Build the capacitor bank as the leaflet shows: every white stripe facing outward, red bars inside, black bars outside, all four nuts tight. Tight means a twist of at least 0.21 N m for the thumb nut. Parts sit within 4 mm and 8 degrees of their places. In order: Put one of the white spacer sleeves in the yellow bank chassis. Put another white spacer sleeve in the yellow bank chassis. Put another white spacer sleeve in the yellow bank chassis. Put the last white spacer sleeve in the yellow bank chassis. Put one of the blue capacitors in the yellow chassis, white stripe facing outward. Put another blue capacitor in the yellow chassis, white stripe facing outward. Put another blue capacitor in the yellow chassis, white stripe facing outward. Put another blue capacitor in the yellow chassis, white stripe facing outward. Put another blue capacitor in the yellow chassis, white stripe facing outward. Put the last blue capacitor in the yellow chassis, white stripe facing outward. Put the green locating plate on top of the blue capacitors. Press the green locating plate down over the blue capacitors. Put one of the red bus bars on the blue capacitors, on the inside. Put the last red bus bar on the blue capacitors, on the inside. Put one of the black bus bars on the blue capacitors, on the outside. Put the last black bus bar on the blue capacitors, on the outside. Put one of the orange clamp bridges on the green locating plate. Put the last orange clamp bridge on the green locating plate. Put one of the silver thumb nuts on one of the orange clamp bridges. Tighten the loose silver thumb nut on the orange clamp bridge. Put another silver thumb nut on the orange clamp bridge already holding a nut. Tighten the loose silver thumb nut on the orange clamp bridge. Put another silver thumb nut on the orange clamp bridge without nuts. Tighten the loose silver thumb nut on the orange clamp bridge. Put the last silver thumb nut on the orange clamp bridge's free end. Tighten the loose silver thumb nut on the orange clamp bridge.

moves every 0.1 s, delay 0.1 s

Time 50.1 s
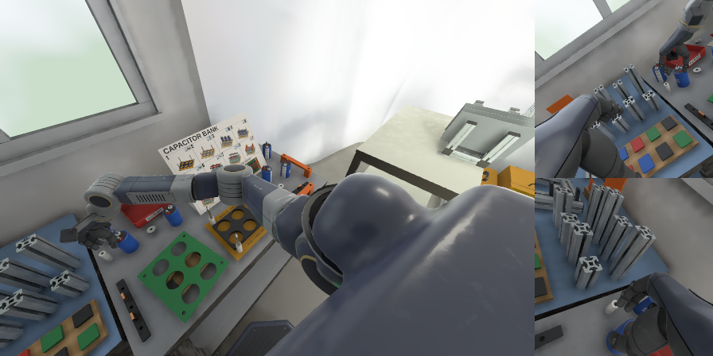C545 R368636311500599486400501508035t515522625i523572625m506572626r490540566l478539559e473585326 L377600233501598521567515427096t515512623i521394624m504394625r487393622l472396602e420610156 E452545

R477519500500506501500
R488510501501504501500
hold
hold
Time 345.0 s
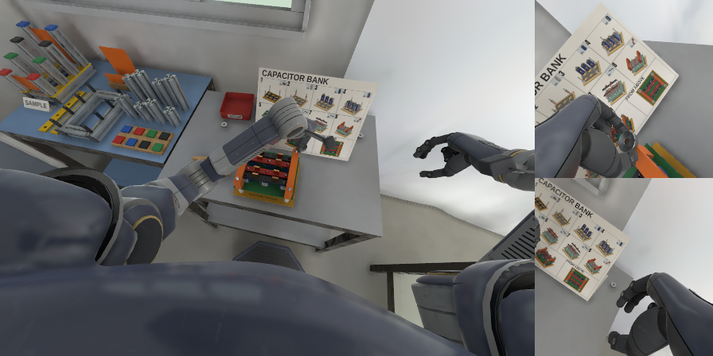C563 R596595311487598516509485598035t515522624i524571626m507571625r490541565l478539559e601613234 L527624347500600500447500415013t515473624i515434626m507455563r490458556l478458551e448613306 E512563

L493499504500497500500
L498499500500499500500
hold
hold
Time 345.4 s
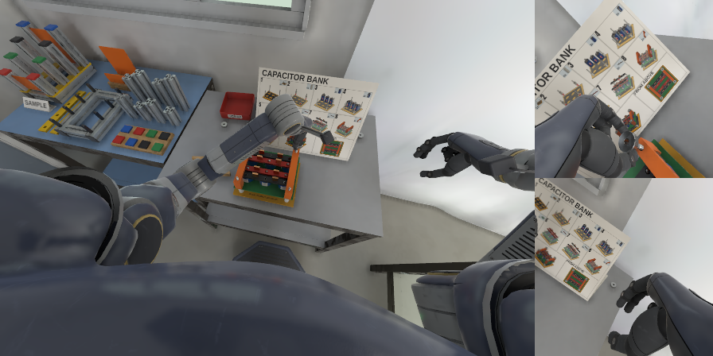C563 R596595311487598516509485598035t515522624i524571626m507571625r490541565l478539559e601613234 L525624348499600500449499414013t515473624i515434626m507455563r490458556l478458551e447613307 E512563

L499500499
L499502499
L498504500
L498505500500500499500
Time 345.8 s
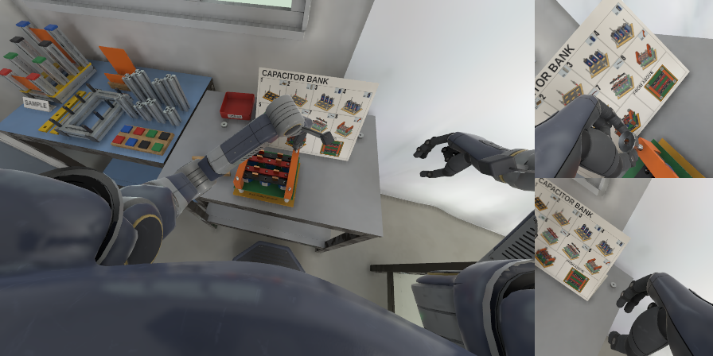C563 R596595311487598516509485598035t515522624i524571626m507571625r490541565l478539559e601613234 L525625348499600500449499414013t515473624i515434626m507455563r490458556l478458551e447613306 E512563

L498505500
L499505499500500499500
L499505499
L498505499500500499500
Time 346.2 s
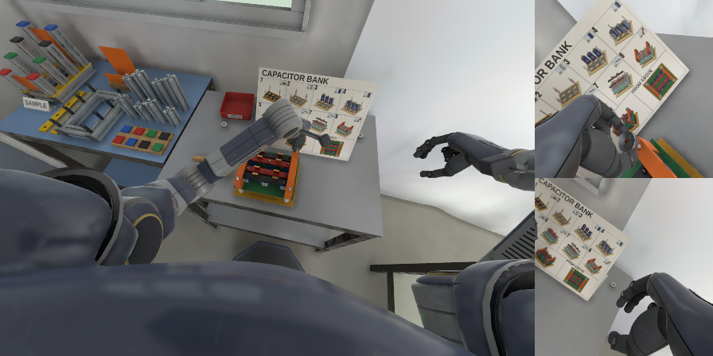C563 R596595311487598516509485598035t515522624i524571626m507571625r490541565l478539559e601613234 L525628349501600500449500414013t515473624i515434626m507455563r490458556l478458551e446614304 E512563

L498504499
L499503499
L499503499
L498504499
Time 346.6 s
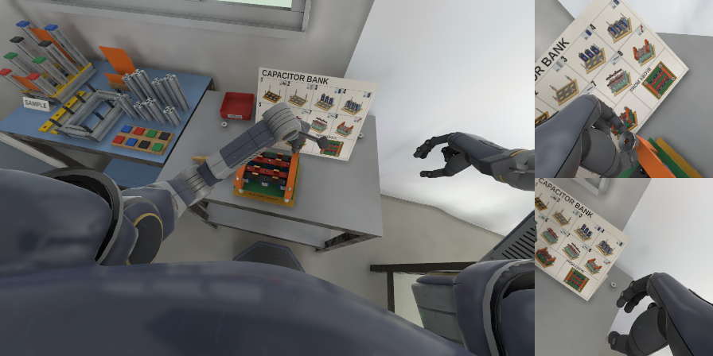C563 R596595311487598516509485598035t515522624i524571626m507571625r490541565l478539559e601613234 L525630348501600499449500414013t515473624i515434626m507455563r490458556l478458551e445616303 E512563

L499504500
L499504500
L499504499
hold
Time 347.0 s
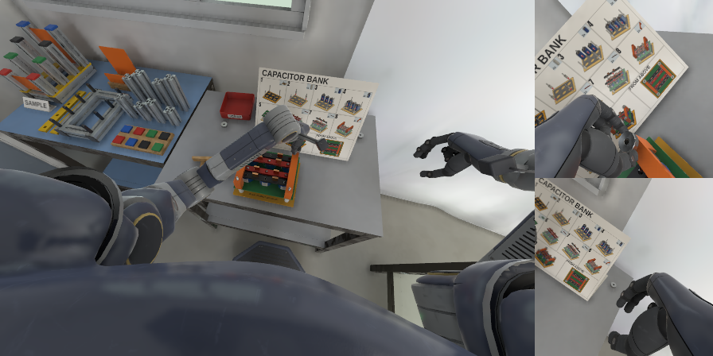C563 R596595311487598516509485598035t515522624i524571626m507571625r490541565l478539559e601613234 L525631349501600500449500414014t515473624i515434626m507455563r490458556l478458551e445616302 E512563

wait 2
Lt500491498i501509498
Lt500499500i500501500
Lt500501500i500499500
Lt500503500i500497500
Lt500503500i500496500
Lt500507500i500493500m500501502r500501502l500501501
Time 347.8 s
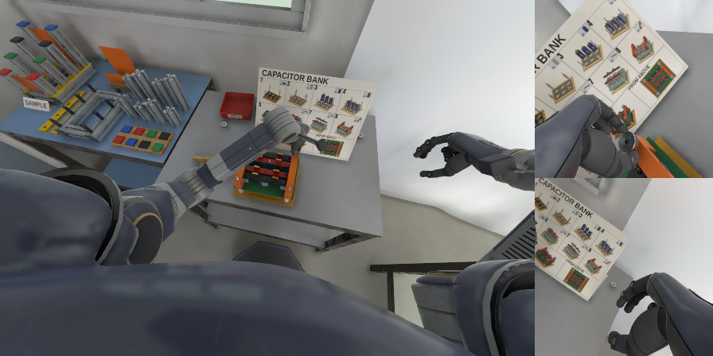C563 R596595311486598516509485598035t515522624i524571626m507571625r490541565l478539559e601613234 L525632349501600499449500414017t515476625i515431626m507455563r490458556l478458551e445616302 E512563

Lt500505500m500501506r500500504
L499499498t500503500i500497500r500501503l501502505
Lm500500506r500501506l501501504
Lm500500506
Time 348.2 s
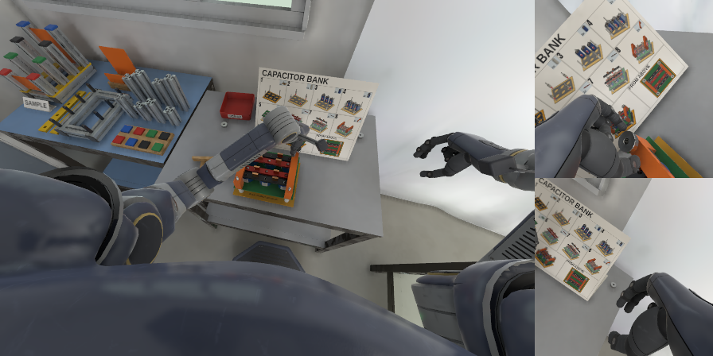C563 R596595311487598516509485598035t515522624i524571626m507571625r490541565l478539559e601613234 L525632348501600499449500414025t515481625i515425626m507456568r490459560l479460554e445616302 E512563

Lr500501505l501501503
L498498497r500500502
L497497495500500501500m500500502r500500502l500501502
L497496495l500500502
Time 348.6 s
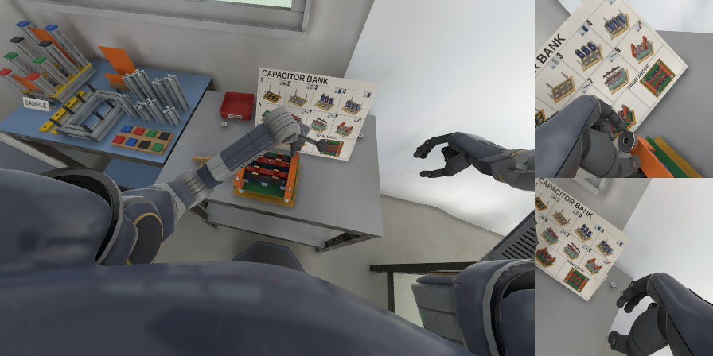C563 R596595311487598516509485598035t515522624i524571626m507571625r490541565l478539559e601613234 L524631347501600499449500414025t515481625i515426626m507456574r490460565l479461558e445617301 E512563

L498497495
L499499494
L500500493i500502499
L500500493
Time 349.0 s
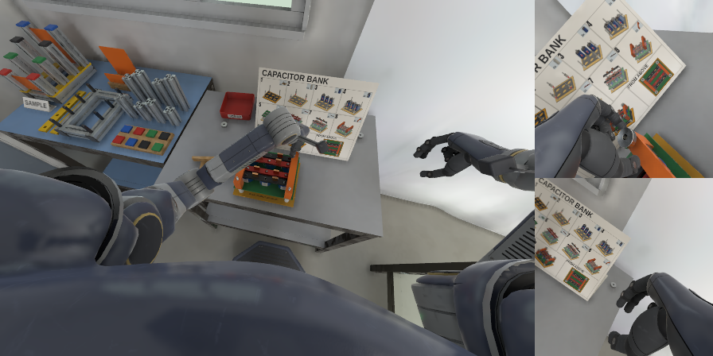C563 R596595311487598516509485598035t515522624i524571626m507571625r490541565l478539559e601613234 L524631346500600499449500414026t515481625i515423626m507456574r490460566l479461559e445617301 E512563

L500499493i501505499
L500499492i501507499
L500500491i502509499
L500500491i501510499
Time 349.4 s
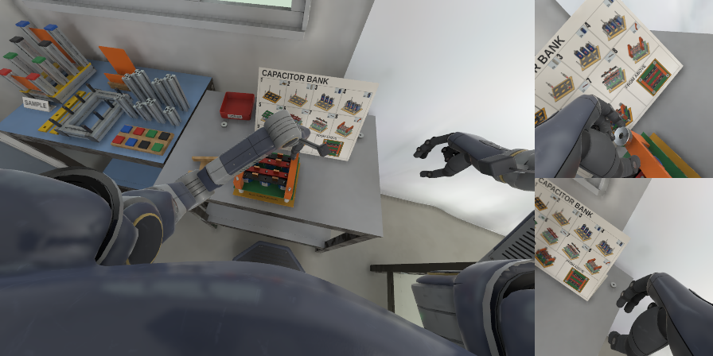C564 R596595311486598516509485599035t515522624i524571626m507571625r490541565l478539559e601613234 L525631343500600500449500414028t515481625i515420626m507456575r490460566l479461559e445617300 E512563

L499500491i501512499
L497500492i501512499
L495500493i500512499
L493499495i500510499
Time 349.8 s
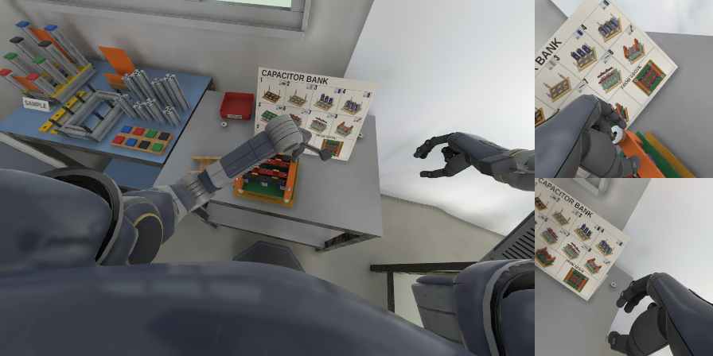C563 R595595311486598516509485598035t515522624i524571626m507571625r490541565l478539559e601613234 L525631341500600499449500414024t515481625i516426625m507456575r490460566l479461559e445618299 E512563

L492499496
L492500497i499503499
L492500499i499500499
L492500500i498498500
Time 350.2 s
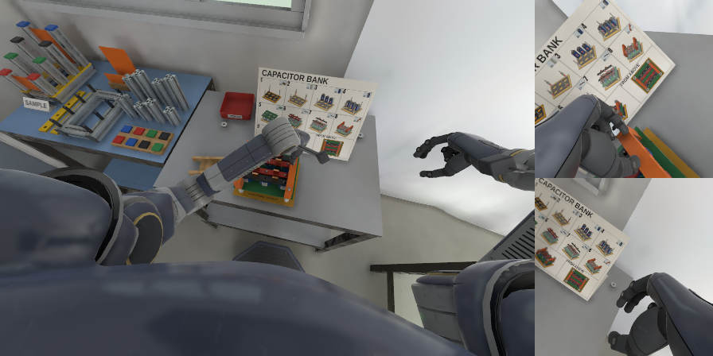C563 R596595311487598516509485598035t515522624i524571626m507571625r490541565l478539559e601613235 L523631339500600499449500414020t515481625i516434624m507456575r490460566l479461559e444619297 E512563

L493500500i499495501
L494500501i498494501
L493500503i499493501
L493500504i498492501e495499502
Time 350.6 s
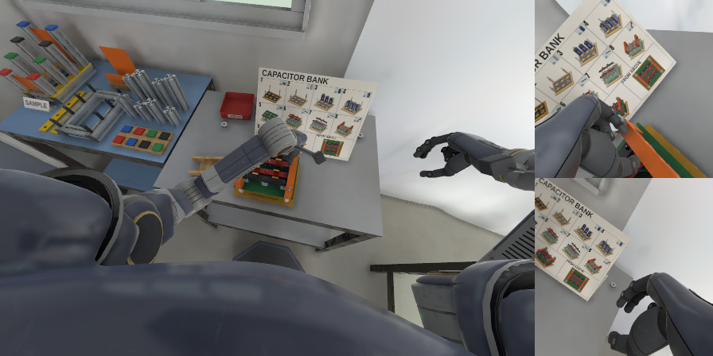C563 R596595311486598516509485598035t515522624i524571626m507571625r490541565l478539559e601613235 L521630339500600499449500414021t515481625i516433624m507456575r490460566l479461559e443620296 E512563

L493501506i498490501
L493501507i498489501
L494501507i498487501
L496501508i498485502
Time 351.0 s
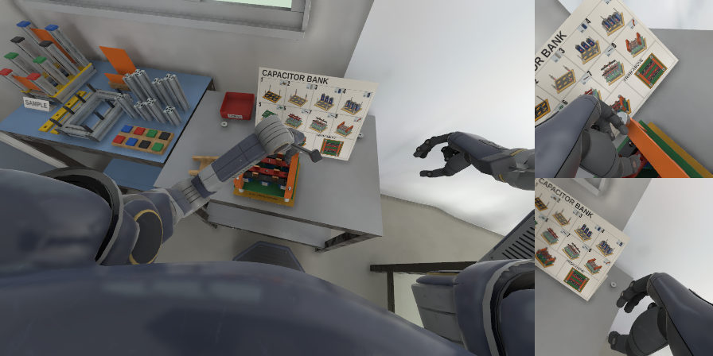C563 R596595311487598516509485598035t515522624i524571626m507571625r490541565l478539559e602613235 L519630341500600499449500414020t515481625i516434624m507456575r490460566l479461559e442620297 E512563

L497501508i498483502
L498501508i497481502
L500502508i498480501
L502502508i498479501
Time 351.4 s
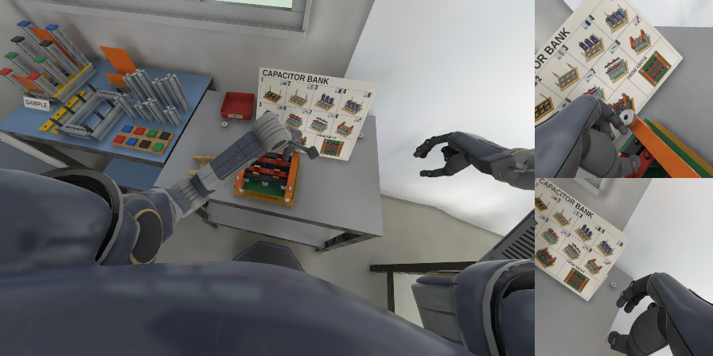C563 R596594311487598516509485598035t515522624i524571626m507571625r490541565l478539559e602613235 L518630343500600500449500414021t515481625i515433625m507456575r490460566l479461559e442619297 E512563

L504501506i499480501
L505500505
L504500503i501505500
L503499502501500500500i502513500
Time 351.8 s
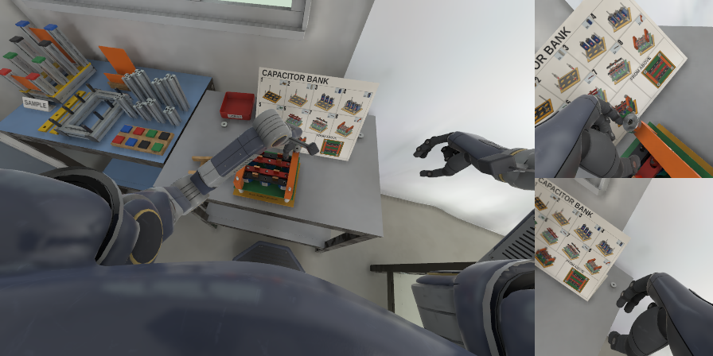C564 R596595311486598516509486599035t515522624i524571626m507571625r490541565l478539559e601613234 L518631346500600499449499414032t515481625i513412626m507456575r490460566l479461559e442618298 E512563

L503499501i502513500
L504500501
L505500500i501507500
L505499497i501506499
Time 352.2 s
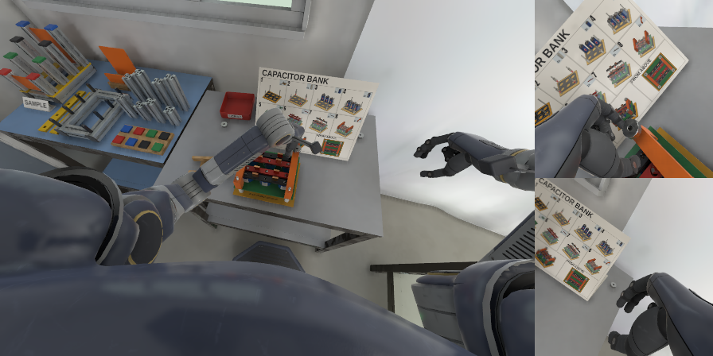C563 R596595311487598516509485598035t515522624i524571626m507571625r490541565l478539559e602613234 L521631347500600500450500414026t515481625i515423626m507456575r490460566l479461559e443618300 E512563

L505499495
L506500494i501506499
L506499494
L504499493i501508499
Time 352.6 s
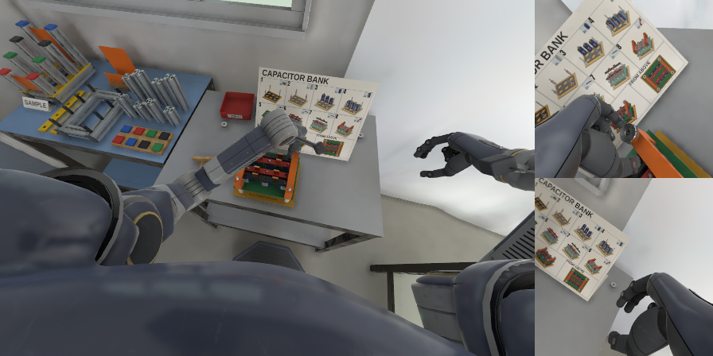C564 R596595311487598516509485599035t515522624i524571626m507571625r490541565l478539559e602613234 L523631346500600500450500413026t515481625i514423626m507456575r490460566l479461559e445617300 E512563

L503499492
L503499491i502510499
L501500490
L500500490i502512499
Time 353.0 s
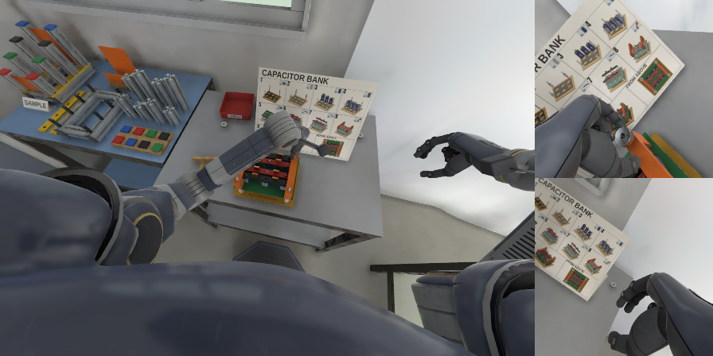C564 R596595311486598516509485599035t515522624i524571626m507571625r490541565l478539559e601613234 L525631344500600500450500414026t515481625i515422626m507456575r490460566l479461559e445617300 E512563

L499500490i501513498
L497500491i500514498
L495500492
L494500494i499509498
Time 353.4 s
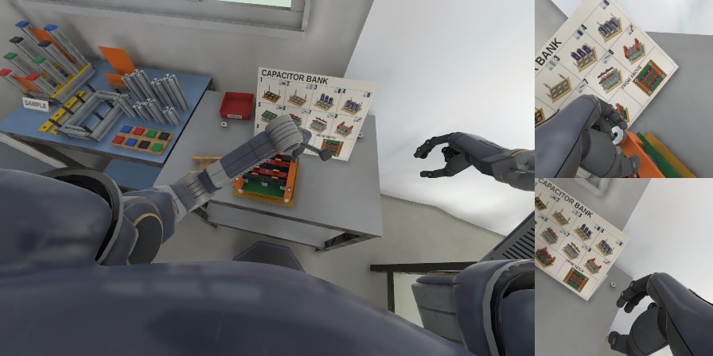C563 R595595311486598516509485598035t515522624i524571626m507571625r490541565l478539559e601613234 L525631341500600500449500414023t515481625i517429625m507456575r490460566l479461559e445618299 E512563

L494499495i499504499
L494499496i499500500
L494500497i499497501
L494500498i499494501
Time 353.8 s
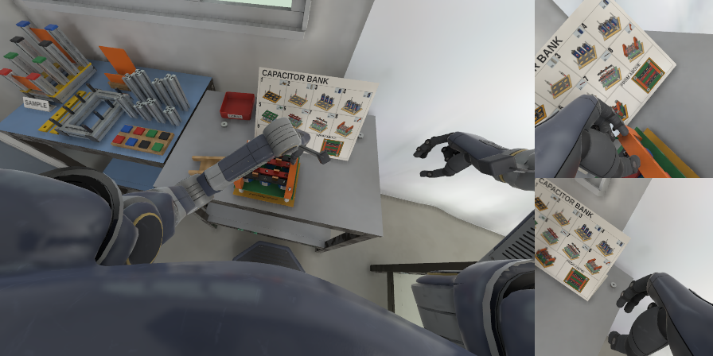C563 R596595311487598516509485598035t515522624i524571626m507571625r490541565l478539559e602613235 L524631339500600500449500414020t515481625i516435624m507456575r490460566l479461559e445619297 E512563

L493499499i499492501
L493499500i499491501
L495500501i499492501
Li498491501
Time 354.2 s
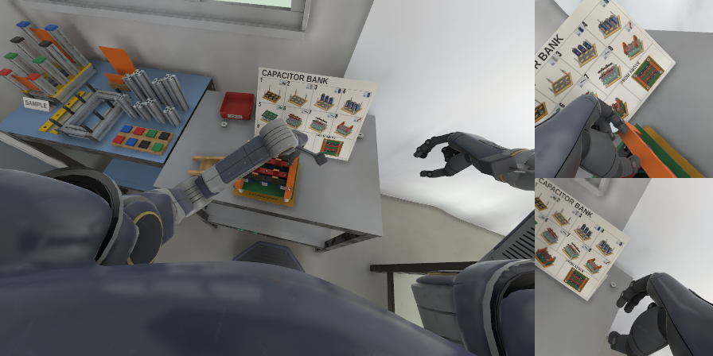C563 R596595311486598516509485598035t515522624i524571626m507571625r490541565l478539559e601613235 L522631339500600500449500414022t515481625i516431625m507456575r490460566l479461559e444620297 E512563

Li498491501
Li498490501
L496500503i498490501
L494500504i498489501
L492501505i497488501
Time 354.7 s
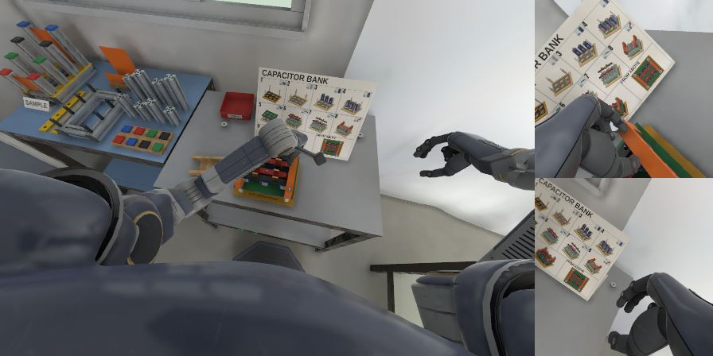C563 R596595311486598516509485598035t515522624i524571626m507571625r490541565l478539559e601613235 L521631339500600500448500414022t515481625i516430625m507456575r490460566l479461559e443620297 E512563

L491501507
L492501508i496486501
L493500509
L494500509i497483501
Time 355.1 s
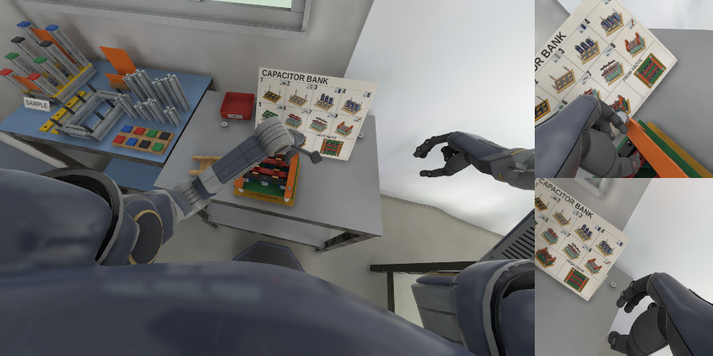C563 R596595311487598516509485598035t515522624i524571626m507571625r490541565l478539559e602613236 L519631340500600500449500414021t515481625i515432625m507456575r490460566l479461559e443620296 E512563

L496501509i497482501e496497505
L499501509i498481500e497496505
L500501508i498480500
L502501507i498480500
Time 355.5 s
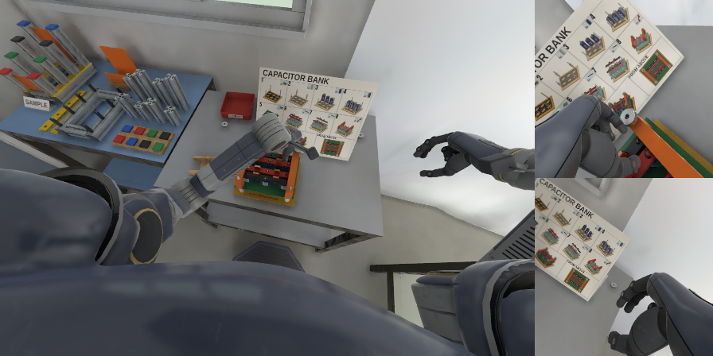C563 R596595311487598516509485598035t515522624i524571626m507571625r490541565l478539559e602613235 L518631343500600500450500414025t515481625i514425625m507456575r490460566l479461559e442620297 E512563

L504501505
L503500504i501496500
L502499503i502510501
L502499503i502514500
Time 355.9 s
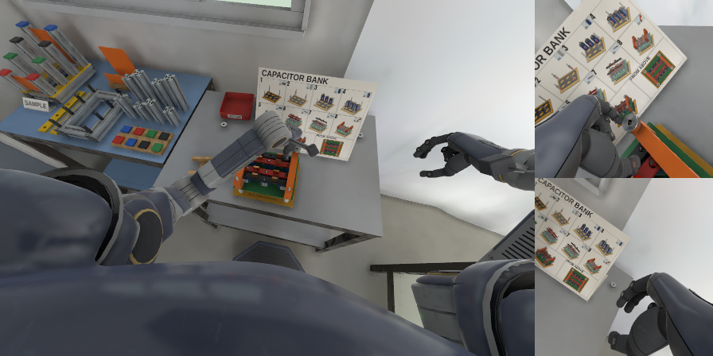C563 R596595311486598516509485598035t515522624i524571626m507571625r490541565l478539559e601613234 L518631345500600500449500414031t515481625i513413626m507456575r490460566l479461559e441619298 E512563

L503499502i502513500
L504500501
L505500499i501507500
L506499497i501506499
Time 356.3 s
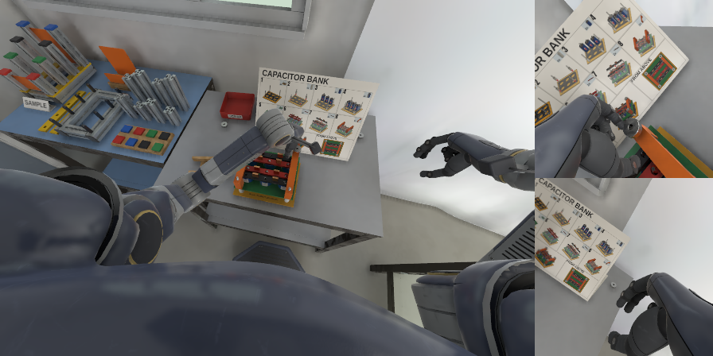C564 R596595311487598516509485598035t515522624i524571626m507571625r490541565l478539559e602613234 L520631347500600500450500414025t515481625i514424626m507456575r490460566l479461559e443618299 E512563

L506499495
L507500494i502506499
L507500493
L506499492i502508499
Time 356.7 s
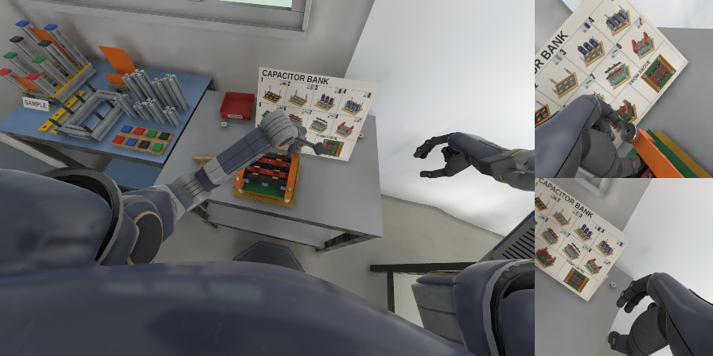C564 R596595311487598516509485599035t515522624i524571626m507571625r490541565l478539559e602613234 L523631346500600500450500413026t515481625i514422625m507456575r490460566l479461559e444617300 E512563

L504500491i502509499
L504500491i502511499
L502500491i502512499
L501500491i502513499
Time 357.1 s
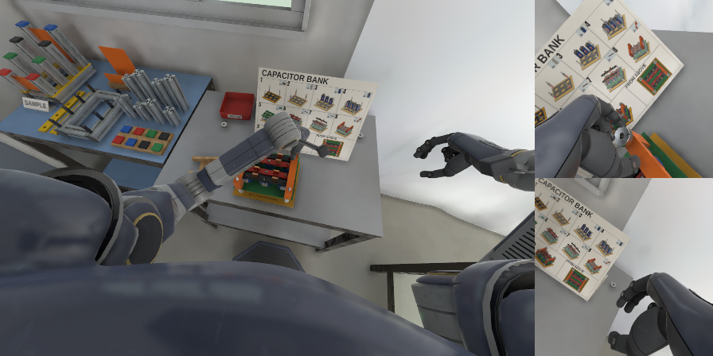C564 R596595311486598516509485598035t515522624i524571626m507571625r490541565l478539559e601613234 L525631344500600500449500414026t515481625i516422626m507456575r490460566l479461559e445617300 E512563

L499500491i501514499
L498500492i500513498
L496500493i500512498
L495500493i499508498
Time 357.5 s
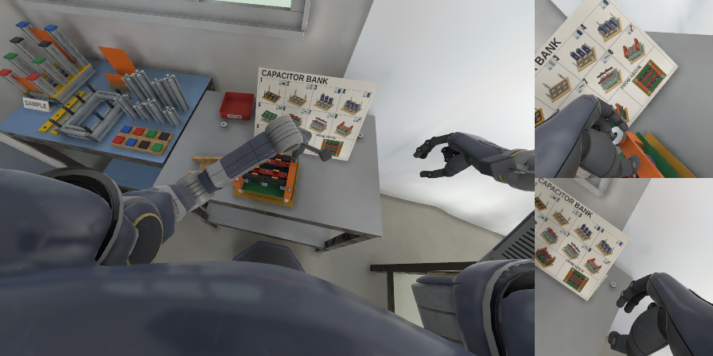C563 R595595311486598516509485598035t515522624i524571626m507571625r490541565l478539559e601613234 L525631341500600500449500414022t515481625i517432625m507456575r490460566l479461559e445618299 E512563

L494500494i499504499
L494500496i499500500
L495499496i499497501
L494499496i499495501
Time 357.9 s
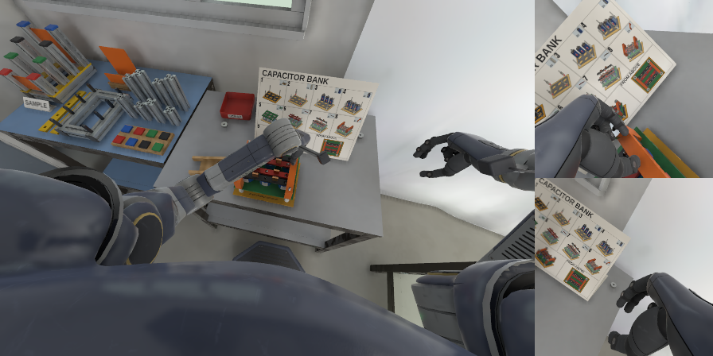C563 R596595311487598516509485598035t515522624i524571626m507571625r490541565l478539559e601613235 L524631339500600500449500414020t515481625i516435624m507456575r490460566l479461559e445619298 E512563

L493500498i499494501
L493500499i499494500
L492500501i498493500
L492500503i498493501
